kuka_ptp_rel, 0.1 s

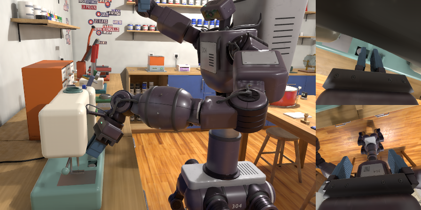R joints 116 47 -58 98 -59 110 -94, 458 -23 564, 0 0 -100, 0 -100 0, 94. L joints 34 63 -33 98 42 -64 48, 658 421 106, 57 11 -81, 20 -98 1, 15. Torso joints 258. Camera 594 1146 445, -17 -95 -26, -98 17 3

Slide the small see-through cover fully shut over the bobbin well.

R: PTP_REL {A1 0.03, A2 -0.01, A3 0.01, A4 0.04, A5 0.03, A6 0.00, A7 0.06}
L: PTP_REL {A1 0.70, A2 -0.73, A3 -0.65, A4 0.90, A5 0.23, A6 -0.55, A7 -1.20}
L: GRIP(12.3)
